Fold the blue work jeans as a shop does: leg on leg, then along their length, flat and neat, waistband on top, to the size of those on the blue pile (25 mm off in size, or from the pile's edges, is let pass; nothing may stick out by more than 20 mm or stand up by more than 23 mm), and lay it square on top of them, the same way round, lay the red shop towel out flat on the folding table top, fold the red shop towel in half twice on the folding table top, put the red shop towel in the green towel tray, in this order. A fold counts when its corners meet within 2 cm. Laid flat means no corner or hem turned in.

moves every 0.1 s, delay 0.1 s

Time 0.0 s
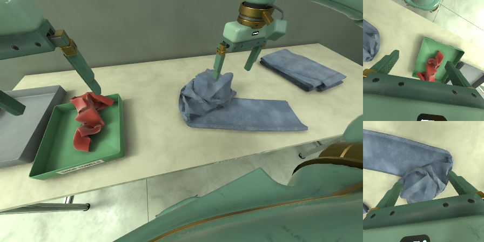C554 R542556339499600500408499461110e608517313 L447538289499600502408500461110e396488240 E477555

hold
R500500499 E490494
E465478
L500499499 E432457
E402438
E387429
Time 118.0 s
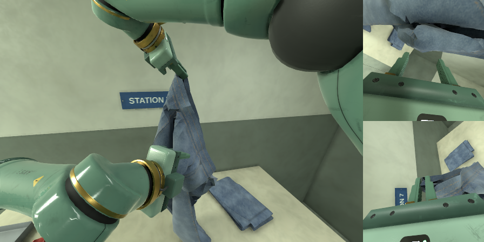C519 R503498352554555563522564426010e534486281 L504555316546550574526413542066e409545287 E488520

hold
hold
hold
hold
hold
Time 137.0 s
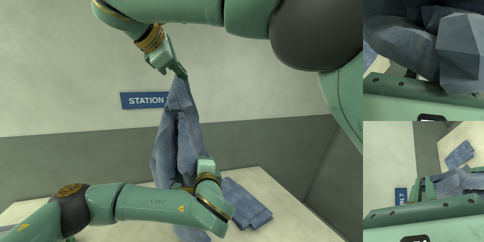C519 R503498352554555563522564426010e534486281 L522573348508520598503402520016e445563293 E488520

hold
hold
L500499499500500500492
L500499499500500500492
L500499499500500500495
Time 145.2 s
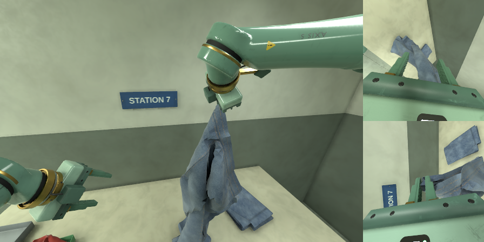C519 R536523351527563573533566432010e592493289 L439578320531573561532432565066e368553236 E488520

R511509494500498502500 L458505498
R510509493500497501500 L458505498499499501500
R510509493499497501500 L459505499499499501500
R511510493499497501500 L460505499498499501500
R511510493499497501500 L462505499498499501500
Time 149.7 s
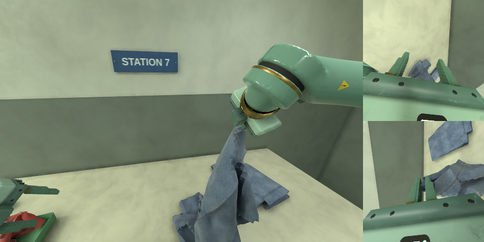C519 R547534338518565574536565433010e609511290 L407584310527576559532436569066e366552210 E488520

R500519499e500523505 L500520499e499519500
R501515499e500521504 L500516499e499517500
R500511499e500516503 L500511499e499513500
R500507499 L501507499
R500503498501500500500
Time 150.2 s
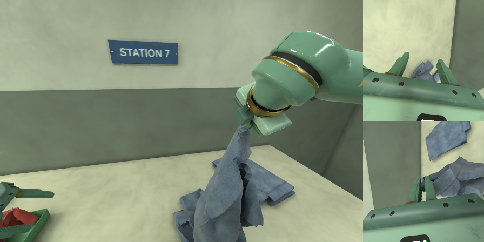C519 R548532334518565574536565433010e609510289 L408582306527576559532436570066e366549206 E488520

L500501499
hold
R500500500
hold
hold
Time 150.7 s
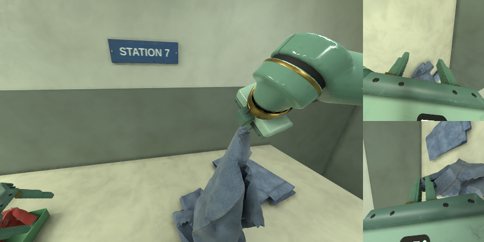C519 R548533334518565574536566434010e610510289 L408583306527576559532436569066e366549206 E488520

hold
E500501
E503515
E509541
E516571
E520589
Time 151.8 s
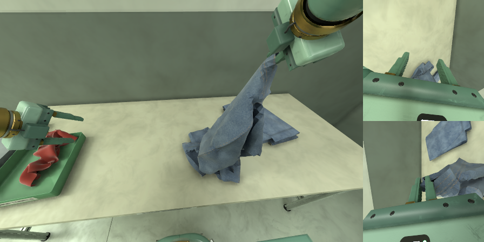C545 R559524332526565572529566430010e615501281 L416573319533576555539436566066e364540224 E494545

hold
hold
hold
R503516500499497501500
R505532501498494503500
R505537501497493503500
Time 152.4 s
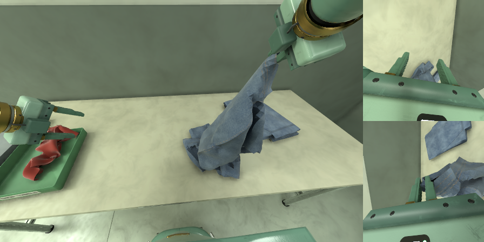C545 R560530333522566572531565431010e619506281 L417573320533576555539436566066e365539224 E494546

R503534502497493503500
R499532502498493503500
R498531503498493504500
R498529503497492503500
R497528502497492503500
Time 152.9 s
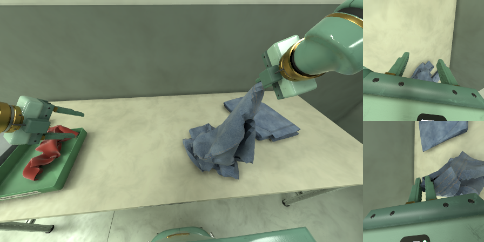C545 R560548335509570570536564432010e626520280 L416573320533576555539436566066e364539224 E494546

R494527501498493502500
R490527502498493501500 L500500499
R485526503497493500500
R480524503497493500500
R476523502498493500500
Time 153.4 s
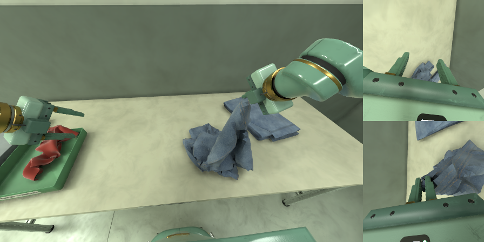C545 R553562336499574567544561434010e625527283 L417573320533576555539436566066e364539224 E494546

R472523502498493500500
R467523502498493500500
R464522502498493500500
R462521501497493500500
R463520501497493500500e474505524
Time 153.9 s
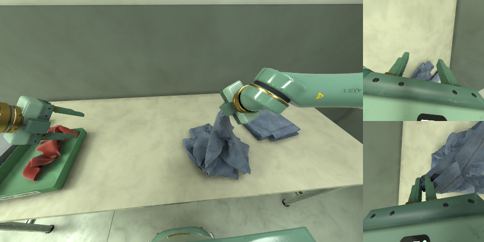C545 R536574337491577563552558437010e613530296 L417573320533577555539436566066e364539224 E494546

R465520501498493500500
R467520502498493500500
R468521502498493500500
R470521502498492500500
R472519502499492500500
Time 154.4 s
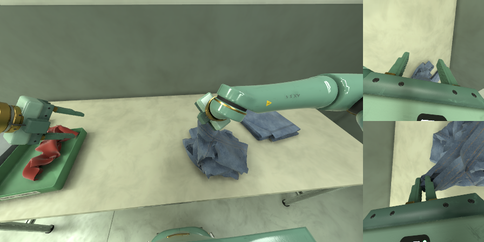C545 R518586338484579558561555442010e600536306 L417573319533577555539436566066e365539224 E494546

R473518502499493500500
R473519502499493500500e480511510
R473520503499492500500
R472520503499492500500
R471519502499493500500
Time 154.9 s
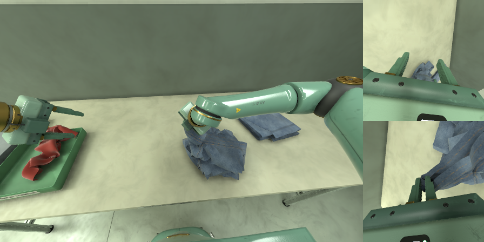C545 R504596340477581554569553450010e589542311 L417572319533576555539436566066e364539224 E494546

R471519501499493500500
R471520501500492501500
R472520502500492501500e479513504
R472520503499493500500
R472520503499493500500
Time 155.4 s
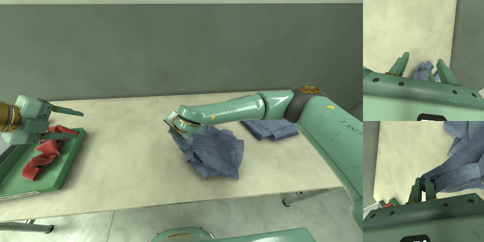C545 R489607341470582549575552459010e576549313 L417572319533577555539436566066e364539224 E494546

R473518502499493500500
R483510501
hold
hold
R501500499
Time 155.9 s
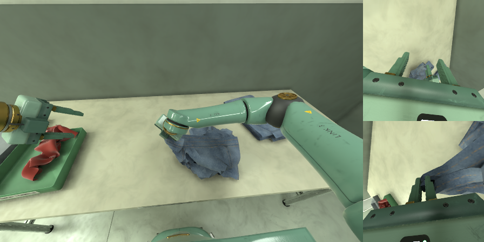C545 R481612342467582546578551463010e570553314 L417572319533576555539436566066e364539224 E494546

R500500499500499500500
hold
hold
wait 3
R500500500500500500540
R500500500500500500540
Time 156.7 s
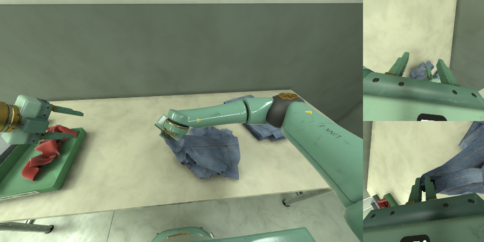C545 R481612341467582546578551464010e570553314 L417572319533576555539436566066e365539224 E494546

R500500500500500500535
hold
hold
hold
R501495499500500500504
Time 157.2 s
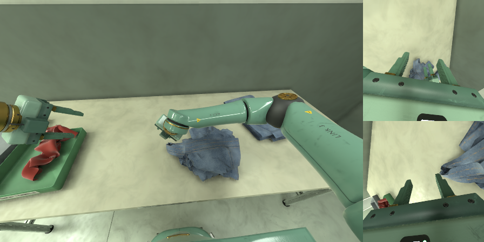C545 R481612342467582546578551464056e570553314 L417572319533576555539436566066e365539224 E494546

R505479497
R508464495500500500505
R510459494
R510464495e511474500
R513477496498498498500
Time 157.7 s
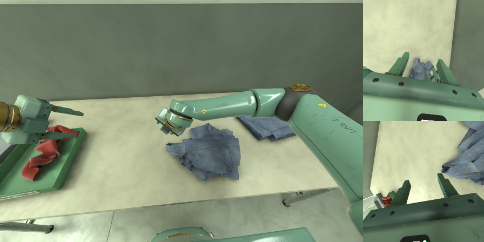C545 R485598340467582546578551464065e575543314 L417572319533576555539436566066e364539224 E494546

R515489497495495496500
R518498498493492494500
R521501500492491493505
R524501499492490492500
R526501498492490493500
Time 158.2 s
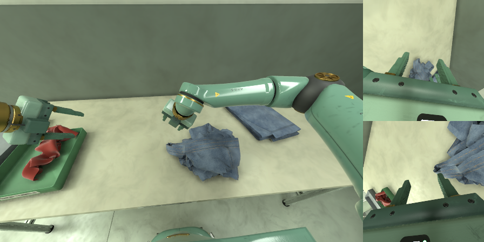C545 R494595339470589534586540469070e583538313 L417573319533576555539436566066e365539224 E494546

R530502498492490493497
R532502499492490493500
R534501500492490492500
R537501500492491492500
R542501500491491493500
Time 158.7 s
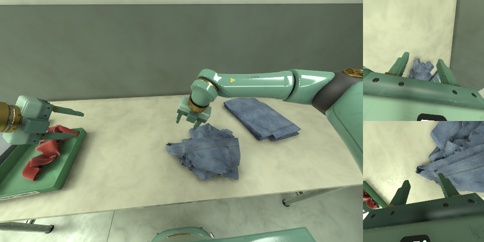C545 R511595339478596515595524482067e593535309 L417573319533576555539436566066e365539224 E494546

R545501500491491493500
R546501501492490492500
R545501501492490492500
R547501501492490492500
R550502502492491492500
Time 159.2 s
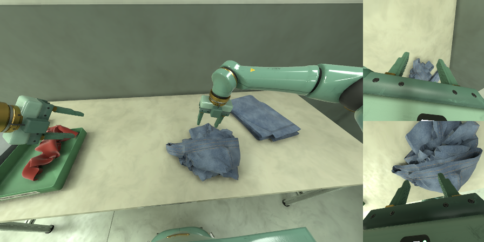C545 R534596340490599498599510497067e603531304 L417573319533576555539436566066e365539224 E494546

R554503502492491492500
R551503502493491493500
R531502501496494495500
R511500501
R501500500500500499500
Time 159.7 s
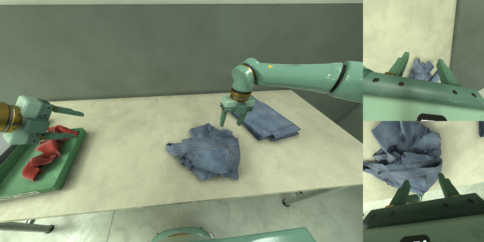C545 R556597341501599486599500510067e607529301 L416573319533576555539436566066e364539224 E494546

R500500500
R501501498500500500504
R503507492499500502500
R505513486498500505504
R506516485498500506500
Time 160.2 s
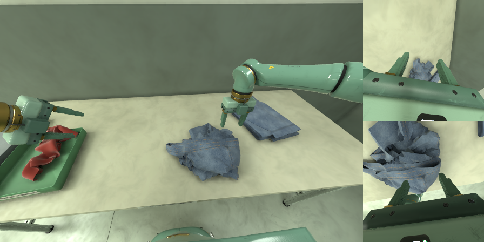C545 R557599339500599485599502510075e611531299 L417573319533576555539436566066e365539224 E494546

R505517486499500506505
R502518488499500506500
R500518489498500506503
R500518490498500506500
R500518491499500505500
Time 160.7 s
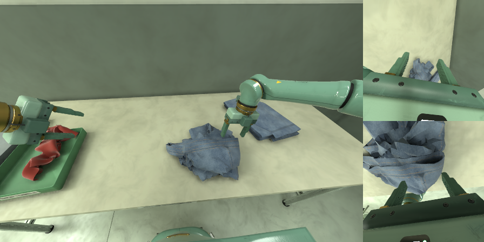C545 R559609333489598482599513510083e616538294 L417573319533576555539436566066e365539224 E494546

R500518493
R499519494500500501500e499506501
R497520495
R495520495
R495521496
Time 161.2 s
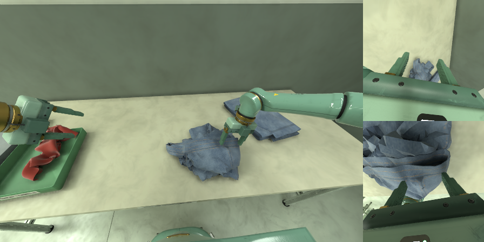C545 R558619329485597481598517510083e616542294 L417573319533576555539436566066e365539224 E494546

R495520498
R497512500
hold
hold
R500499499500500500490
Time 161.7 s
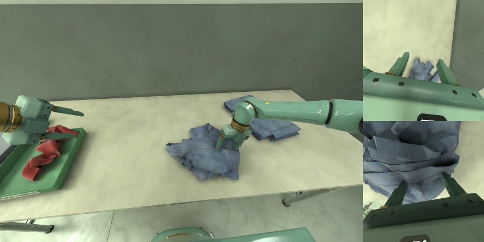C545 R556626329485597481598517510083e615545295 L417573319533576555539436566066e365539224 E494546

hold
R500500500500500500497
hold
R500500500500500500490
hold
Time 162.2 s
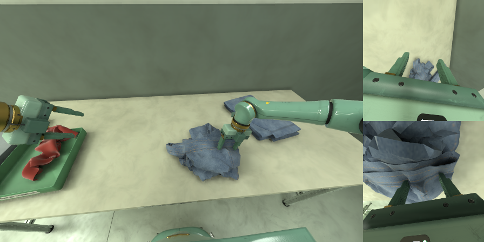C545 R556626329485597481598517510060e615545296 L417573319533576555539436566066e364539224 E494546

hold
hold
R500500499500500500490
hold
R501500500500500500497
R501499500
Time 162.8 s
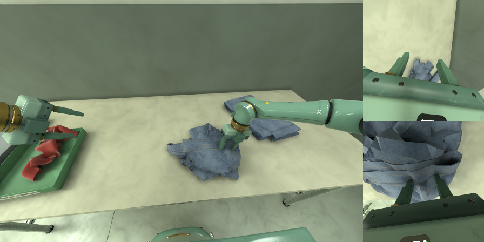C545 R556626329485597481598517510048e615545295 L417573319533576555539436566066e365539224 E494546

hold
hold
R500500500500500500490
hold
hold
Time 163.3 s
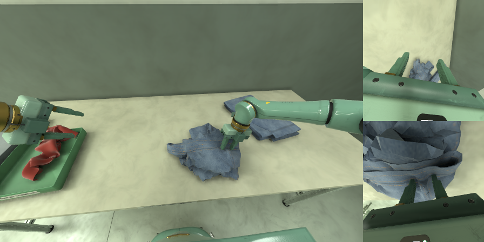C545 R556626329485597481598517510038e615545295 L417573319533576555539436566066e364539224 E494546

hold
R500500499500500500490
hold
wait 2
R500500500500500500490
hold
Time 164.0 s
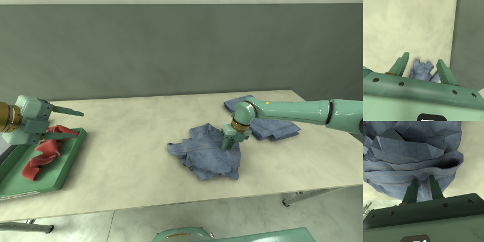C545 R556626329485597481598517510018e615545295 L417573319533576555539436566066e364539224 E494546

R500500500500500500497
hold
R500500499500500499492
R500500499500500499492
R500499500500500500495
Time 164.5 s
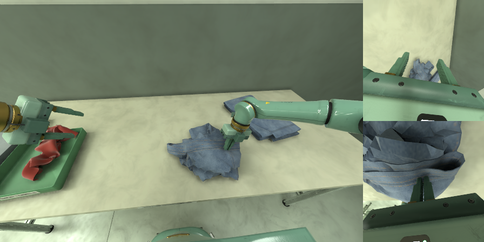C545 R556626328486597481598516510004e614545296 L417573319533576555539436566066e365539224 E494546

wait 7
R500500500
hold
R500501500
hold
hold
R500496501500500500517
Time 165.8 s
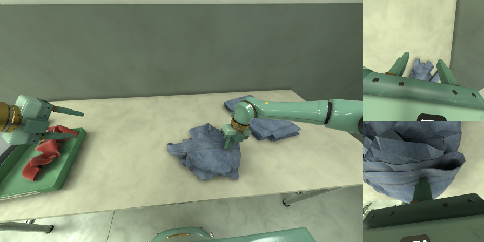C545 R556626329485597481598517509000e614545296 L417573319533576555539436566066e364539224 E494546

R499480505
R498464510500500500518
R499464511
R500474510500502499500
R501486508498506496500
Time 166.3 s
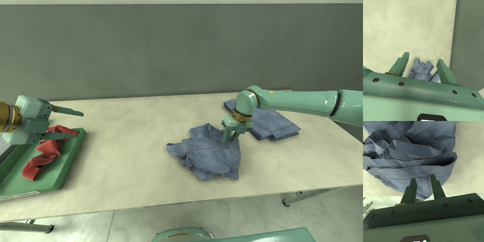C545 R556613333485597481598517509033e614539296 L417573319533576555539436566066e365539224 E494546

R502494507496510493500
R502498505495512492500
R501498504495513492504
R501497505495512492500
R501498505496512491500
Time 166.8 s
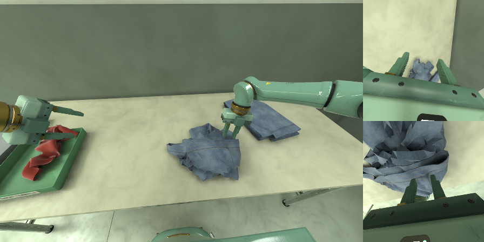C545 R556610336493597476599504489037e608537301 L417573319533576555539436566066e364539224 E494546

R501499505496512491500
R502499504495512492500
R502498504495512492500
R501498503496512492503
R500499503496512492500
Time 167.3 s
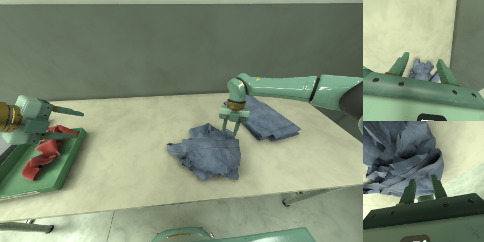C545 R557610339502595468594487467038e601536305 L417573319533576555539436566066e364539224 E494546

R501499503496512492500
R501499503495512492500
R501499503495513491500
R500499502496513491500
R501498502496512492503
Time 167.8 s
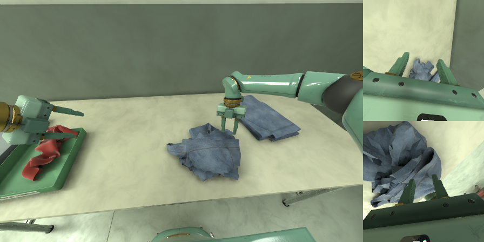C545 R557609340508591459580470449040e594536309 L417573319533576555539436566066e364539224 E494546

R501498502495512492500
R501499502495512492500
R500499502496512492500
R500498501496512492500
R500498501495512492500
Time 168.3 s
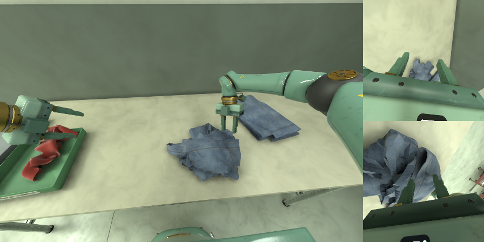C545 R557609342511586450561455435043e587537312 L417573319533576555539436566066e364539224 E494546

R501498501495512492503
R502498501496512492500
R502498500496512492500
R502498499496512492500
R501499499495512492503
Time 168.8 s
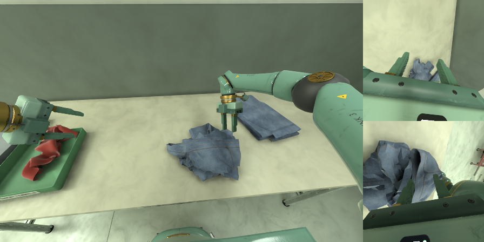C545 R557608343510580440538441428046e580539313 L417573319533576555539436566066e364539224 E494546

R501499500495512492500
R501499500496512492500
R501499499496512492500
R501499498496511492500
R500499499497507495500
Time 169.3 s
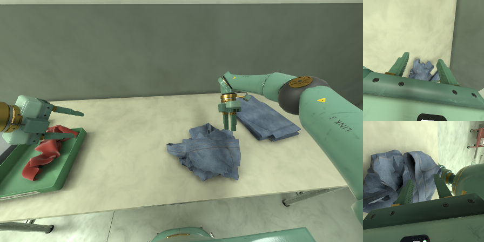C545 R558608343507573432512432428049e574543314 L417573319533576555539436566066e364539224 E494546

hold
hold
hold
R503507499500500500503
R505514499500500500496
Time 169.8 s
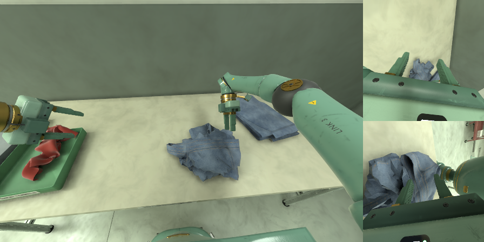C545 R558608343507572430507430429049e573544315 L417573319533576555539436566066e365539224 E494546

R506517497
R506516495
R505515494
R503514494
R502512493
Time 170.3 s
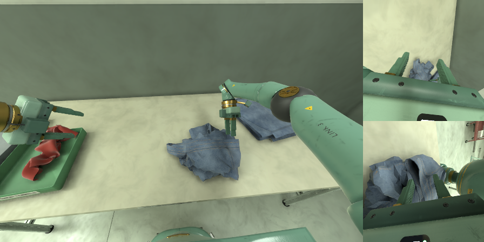C545 R560616341507571430507430429045e574549314 L417573319533576555539436566066e364539224 E494546

R502512490
R501511488
R502511486
R502510484
R502509483
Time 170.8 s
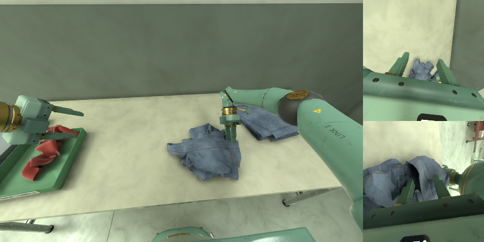C545 R561623335507571430507430429045e582550312 L417573319533576555539436566066e365539224 E494546

R501505489
hold
R500500499
R500500499500500500483
hold
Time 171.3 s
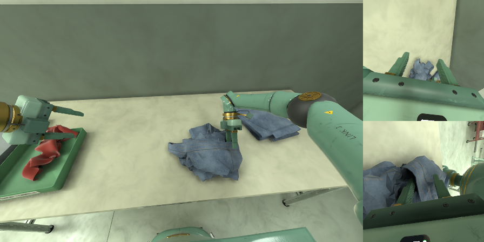C545 R562625331507572430507430429044e585551311 L417573319533576555539436566066e365539224 E494546

hold
hold
R500500500500500500483
hold
hold
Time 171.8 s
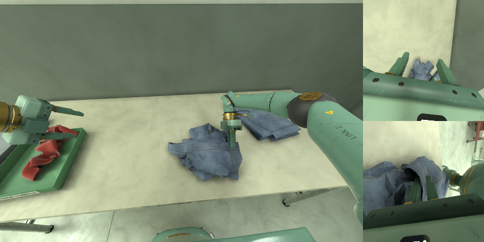C545 R562625331507572431507430429011e585551311 L417573319533576555539436566066e364539224 E494546

R500499499500500500489
hold
hold
hold
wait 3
R500500499500500500522
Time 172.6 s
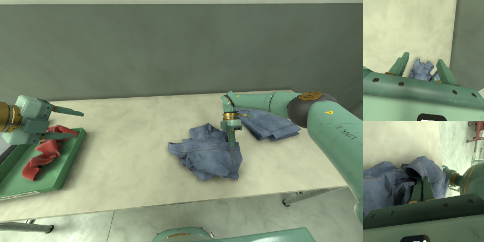C545 R562625331507572431507430429002e585551311 L417573319533576555539436566066e364539224 E494546

hold
hold
hold
R500499500500500500525
hold
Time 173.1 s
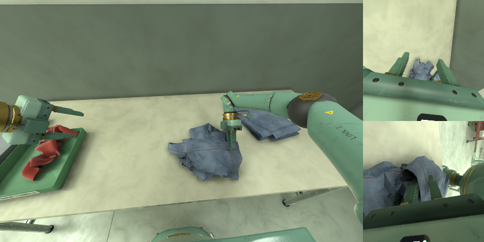C545 R562625331507572431507430429050e585551311 L417573319533576555539436566066e364539224 E494546

hold
hold
R501502498
R501505496
R500507494
R500507493
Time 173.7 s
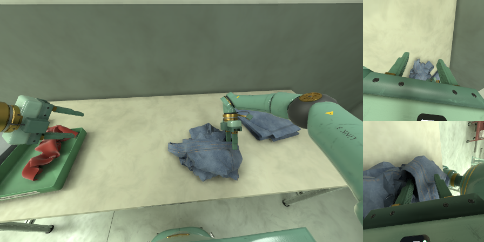C545 R562626330507572431507430429049e586551311 L417573319533576555539436566066e364539224 E494546

R500505494
hold
R500502499500500500491
R500503501
R500504502500500500482
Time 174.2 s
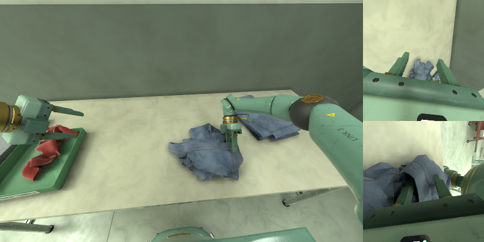C545 R562628329506572431507430429040e587552310 L417573319533576555539436566066e365539224 E494546

R500503503
R500503503500500500490
R499503503
R499503503500500500490
R500503503
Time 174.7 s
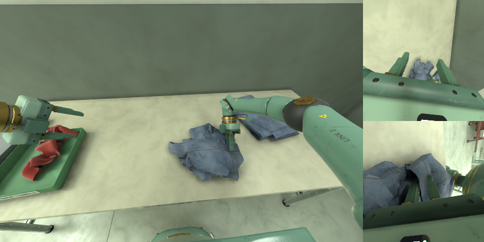C545 R561630331506572431507430429010e584554311 L417573319533576555539436566066e365539224 E494546

R500503502500500500495
R500503502500500500495
R500502502
hold
hold
